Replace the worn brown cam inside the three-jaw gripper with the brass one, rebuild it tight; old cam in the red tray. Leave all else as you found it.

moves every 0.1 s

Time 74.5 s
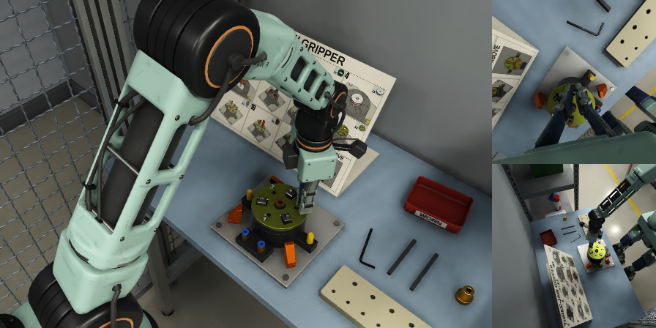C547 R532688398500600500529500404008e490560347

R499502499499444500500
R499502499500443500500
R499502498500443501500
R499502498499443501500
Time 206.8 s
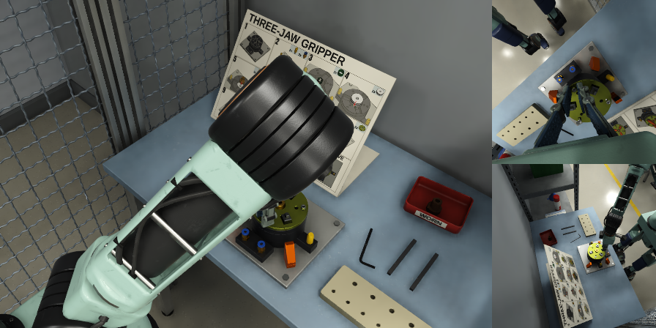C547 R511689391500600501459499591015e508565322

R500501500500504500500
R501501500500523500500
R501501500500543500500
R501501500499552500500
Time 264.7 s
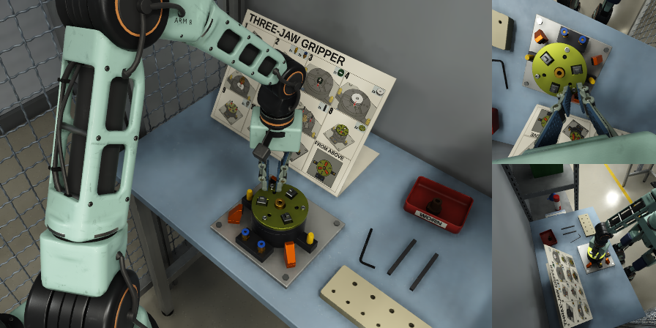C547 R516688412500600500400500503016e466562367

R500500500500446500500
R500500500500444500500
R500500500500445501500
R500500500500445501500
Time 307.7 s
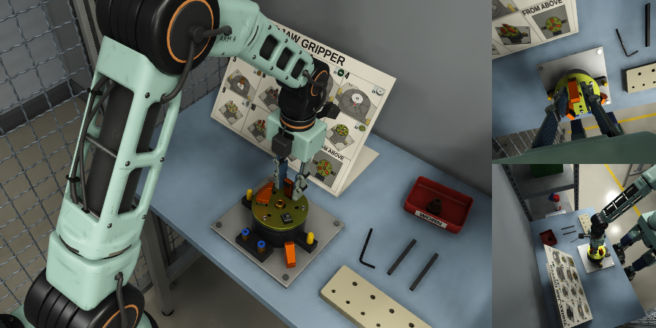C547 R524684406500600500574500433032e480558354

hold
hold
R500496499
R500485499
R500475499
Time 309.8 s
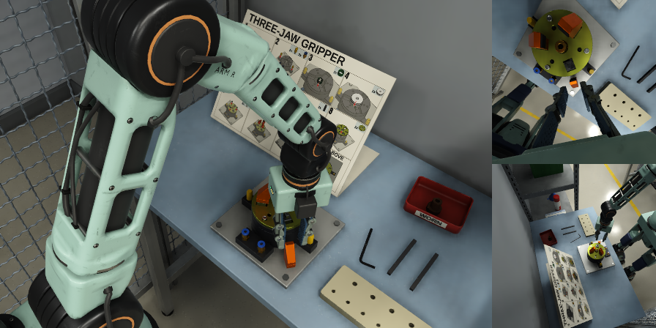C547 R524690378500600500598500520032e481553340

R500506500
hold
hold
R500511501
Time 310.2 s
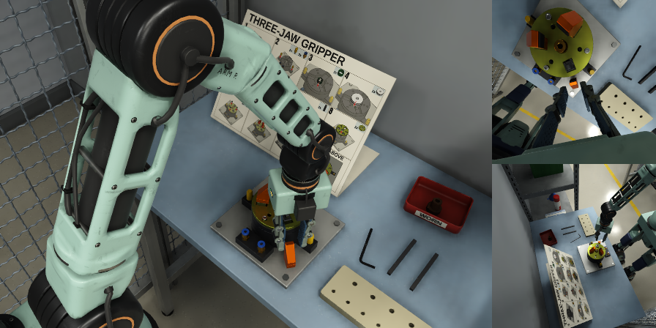C547 R524691378501600500598499520032e481553340

R500522501
R500526501
R500522500
R500515500
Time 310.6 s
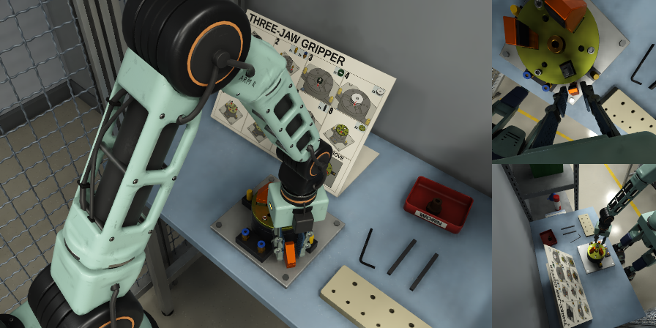C547 R524701378500600500598500520032e487558346

R500509500
R500505500
R500504499
hold
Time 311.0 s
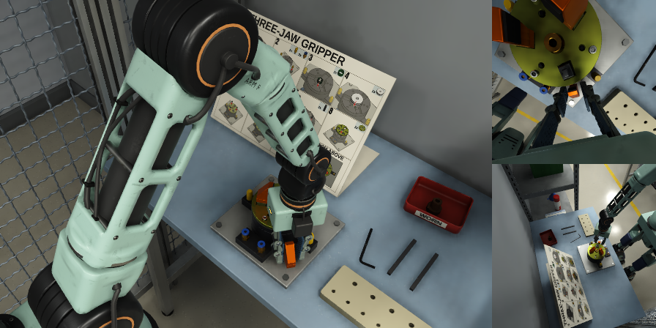C547 R524704378500600500598500520032e489559347

R500502500
hold
R500501500500499500468
hold
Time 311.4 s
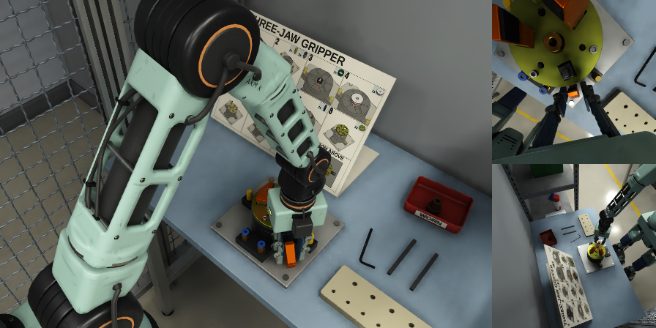C547 R524704378500600500598500521030e489559347

hold
hold
hold
hold
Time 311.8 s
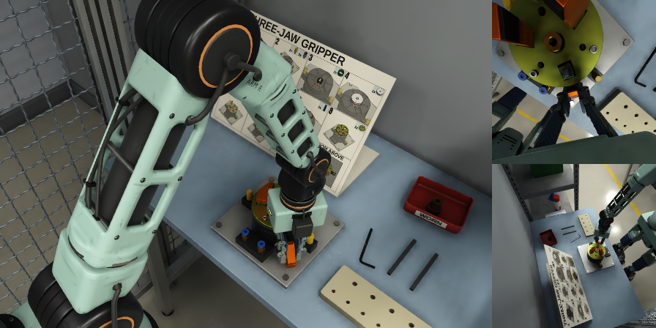C547 R524704378500600500598500521017e490559347

hold
hold
R501490500
R501477500
R500461500
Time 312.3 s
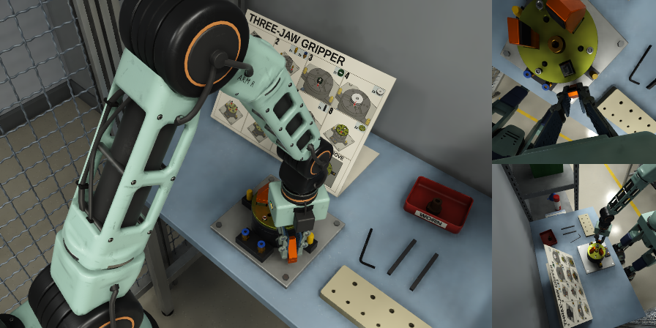C547 R524697378500600500598499521017e487557345

R499451501
R499451503
R499457506499499501500
R498471517499497501500
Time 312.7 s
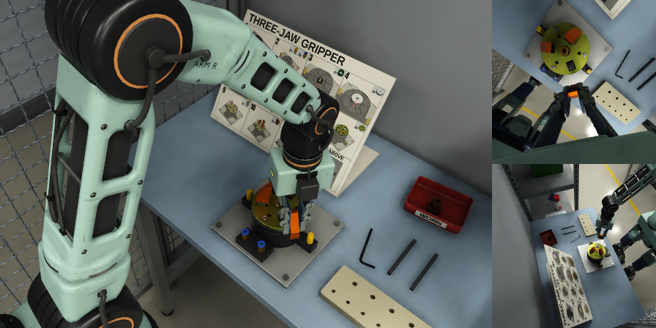C547 R524677380500600500598500522017e475550335

R496484529500494500500
R495495532500494500500
R496501527500495500500
R497507516500497500500
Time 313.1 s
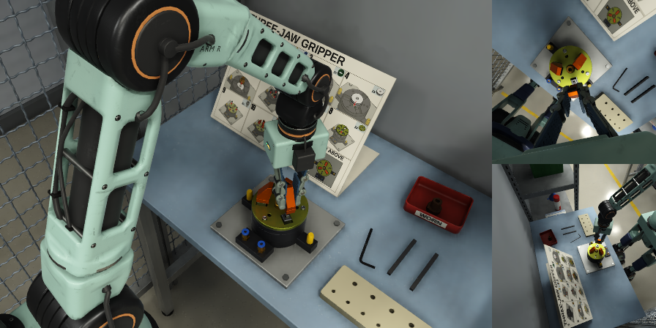C547 R522676392500600499596500530017e476551339

R498510507501498500500
R499507502
hold
hold
hold
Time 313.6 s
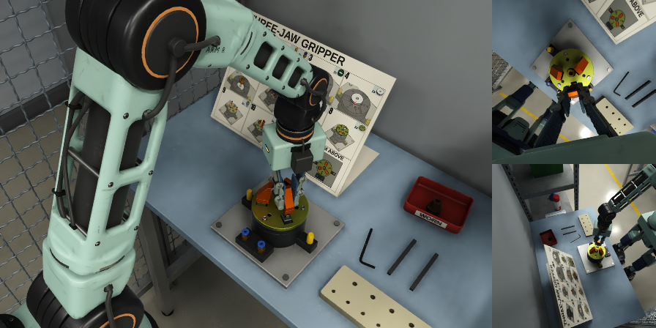C547 R522678393500600500595500531017e478552341

R500501499
R500503499
R500504500
R500504500
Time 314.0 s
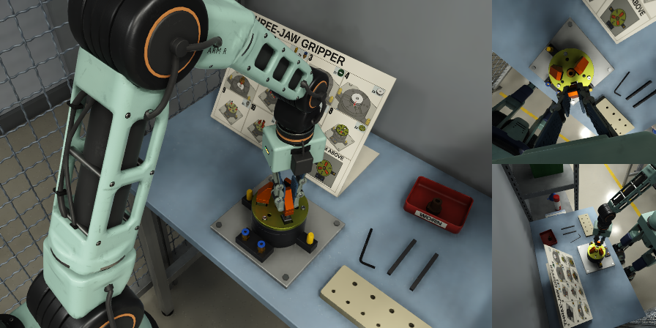C547 R522679393500600500595500531017e478553342

R500504500
R500504500
R500504500
R500504500
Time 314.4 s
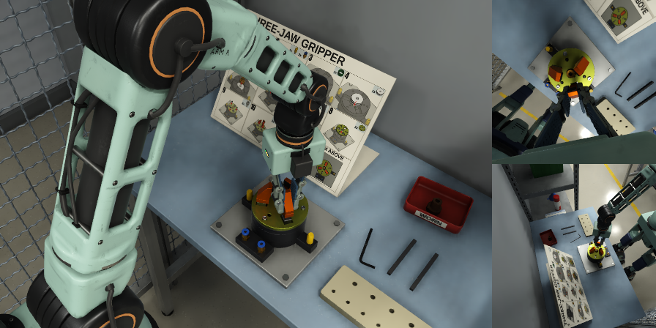C547 R522681393500600500595500531017e479553342

hold
R500502500
hold
R500501500
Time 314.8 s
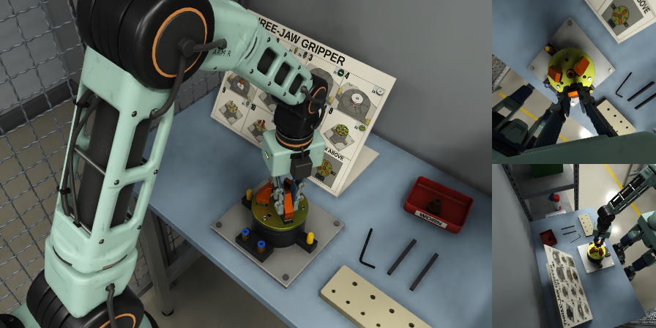C547 R522682393500600500595500531017e479553343

R500501500
R500502500
R500504500
R500505500
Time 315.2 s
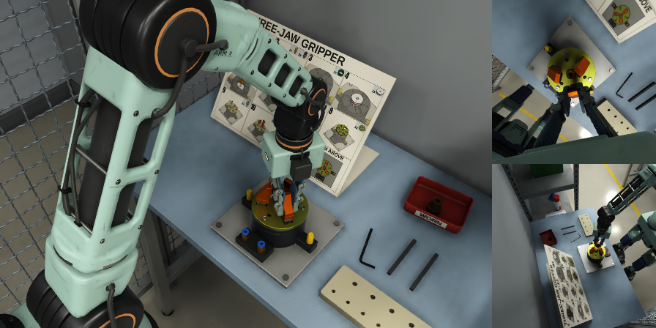C547 R522683393500600500595500531017e480554343

R500504500
R499503500
R500503500
R500504500
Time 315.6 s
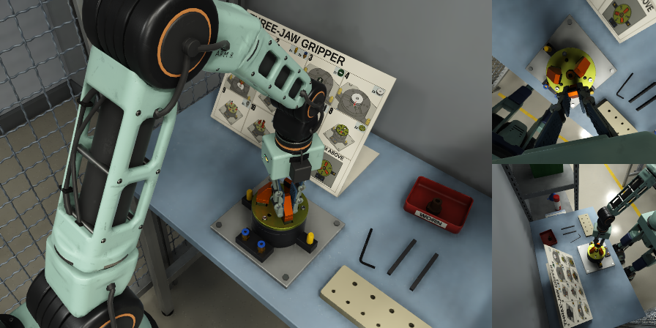C547 R522684393500600500595499531017e480554344

R500504500
R500500500
hold
hold
hold
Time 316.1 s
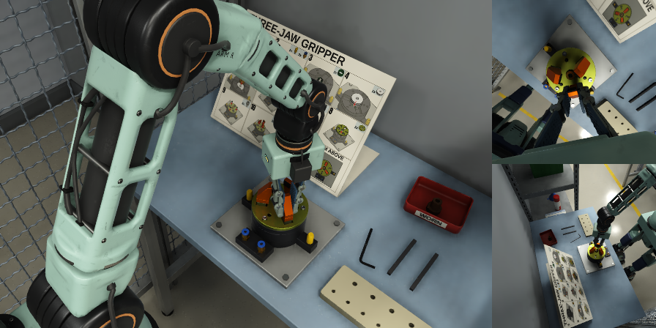C547 R522684393500600500595500531017e480554344

hold
hold
hold
hold
hold
R500499500
hold
hold
R500499500
hold
R500498499
R500500500
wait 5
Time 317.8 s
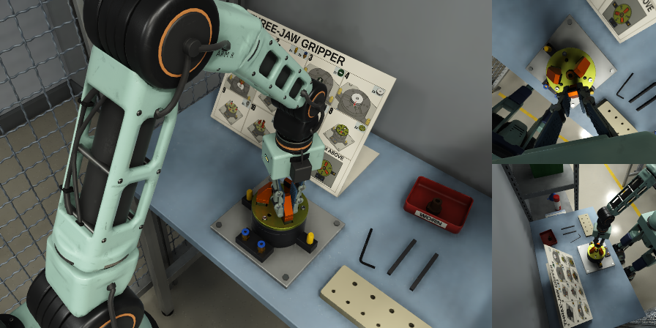C547 R522684393500600500595500531017e480554344

R500500499500500500515
hold
hold
hold
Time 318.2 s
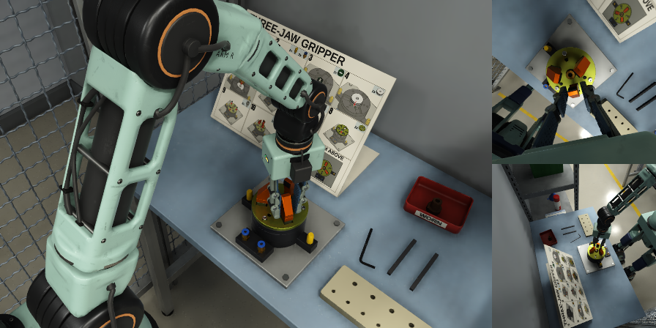C547 R522684393500600500595500531032e480554344

hold
hold
R500494500
R500484501
R500468501
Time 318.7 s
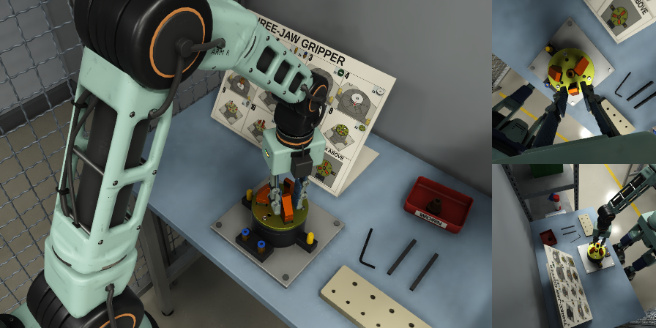C547 R522679393500600500595500531032e479553342

R500452501
R495444498
R486443495
R479451493499500500540
